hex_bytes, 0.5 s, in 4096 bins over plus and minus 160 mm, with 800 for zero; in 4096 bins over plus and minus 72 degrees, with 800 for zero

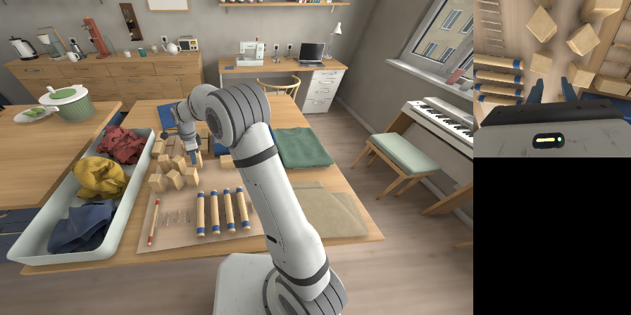R -195 550 529, 0 100 -5, -37 4 93, 36. Base. Head 3 46. Camera 1542, 0 72 70, 100 0 0

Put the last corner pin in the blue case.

C955FF8687EA7DE3FDACB800800800800800
